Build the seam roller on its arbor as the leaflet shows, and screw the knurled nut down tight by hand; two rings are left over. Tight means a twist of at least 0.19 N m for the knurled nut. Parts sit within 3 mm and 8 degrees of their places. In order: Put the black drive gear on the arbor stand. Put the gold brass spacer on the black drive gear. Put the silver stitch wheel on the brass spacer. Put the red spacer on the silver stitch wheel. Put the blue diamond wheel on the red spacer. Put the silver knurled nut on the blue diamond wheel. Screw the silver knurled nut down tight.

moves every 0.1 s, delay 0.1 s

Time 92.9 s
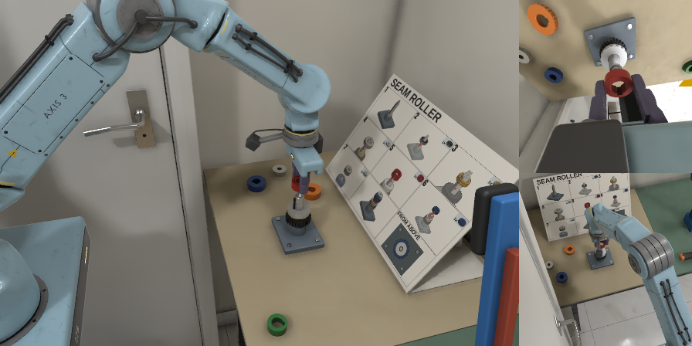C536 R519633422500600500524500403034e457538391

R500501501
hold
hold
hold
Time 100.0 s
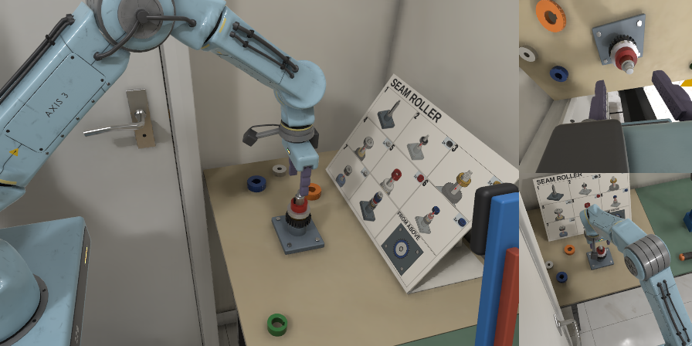C536 R516632428500600500524500403060e455538395

R488498520
R488499522
R490500521500501500500
R491502520
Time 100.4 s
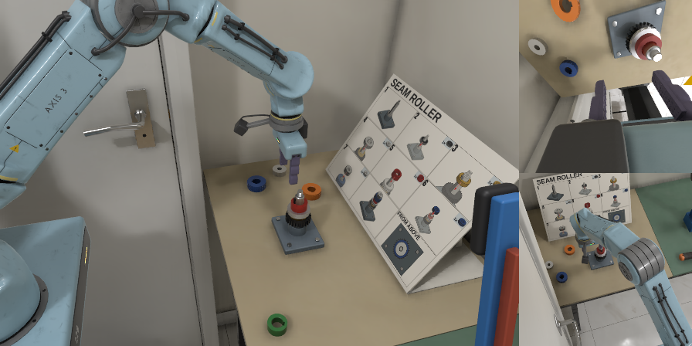C536 R512632437500600500523500403060e453539399

R491502519
R491503519500501500500
R491504519
R490505520
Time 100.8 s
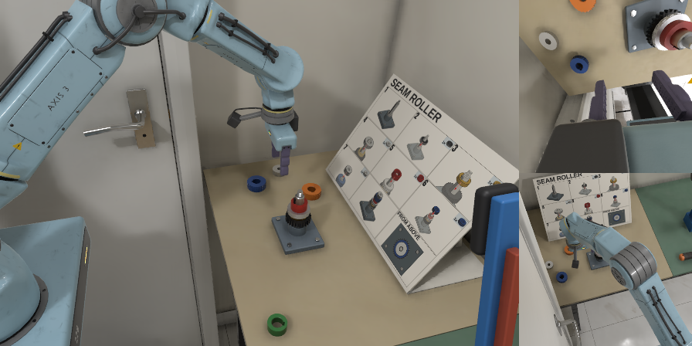C536 R508633445500600500522499402060e451541404

R490506519
R491508518501501500500
R492509518
R492510518500501500500
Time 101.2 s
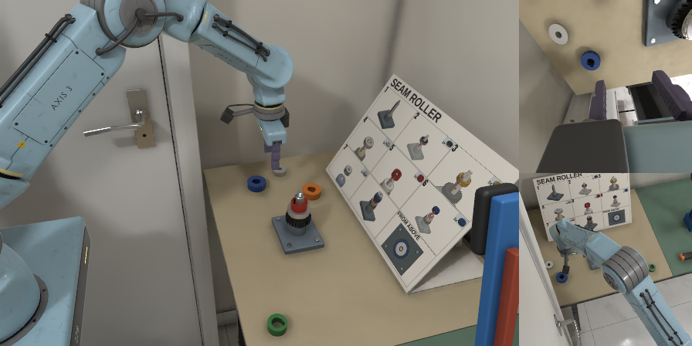C536 R504636453500600500521500402060e449543409

R492511517
R492512516
R492514516500501500500
R492516515
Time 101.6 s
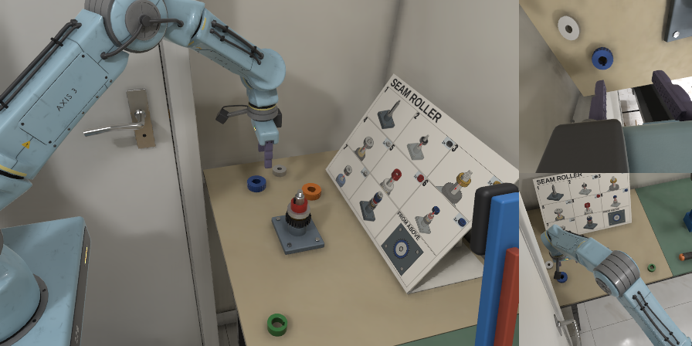C536 R500641461500600500520500402060e448548415

R492517514
R494518511500501500500
R496519508
R497520505
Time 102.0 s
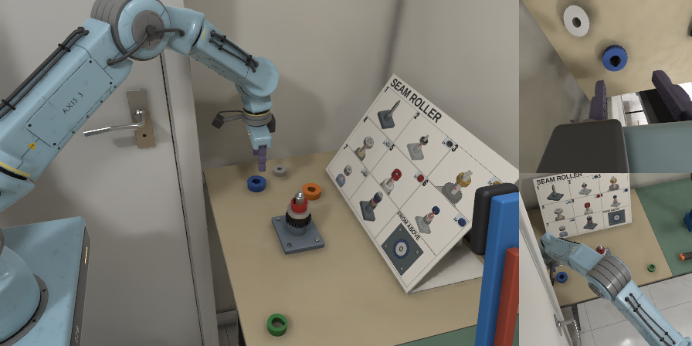C536 R497648466500600500519500402060e448552418

R499521503
R499519502
R499516501
R499512500
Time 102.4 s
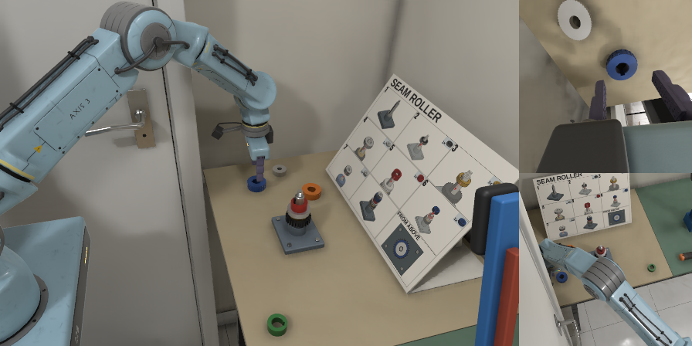C536 R496657468500600500519500402060e450558421

R500509500
R500505500
hold
hold
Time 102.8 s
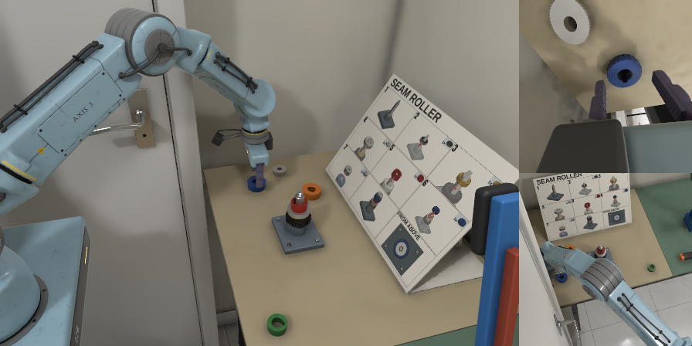C536 R496660468500600500519500402060e450560422

R500502499
R500504499
R500505499
R500506499
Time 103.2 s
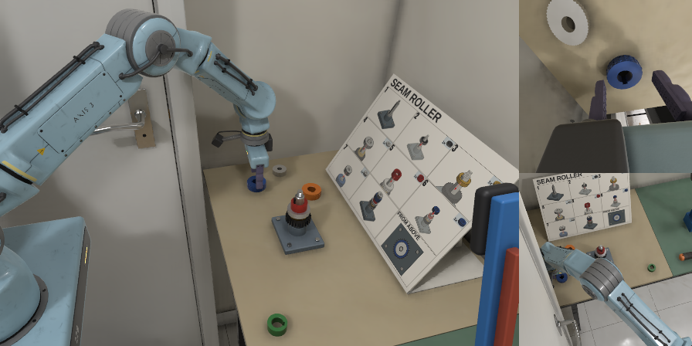C536 R496662467500600500519500402060e451560422

R500507499
R500507500
R500507500
R500507500
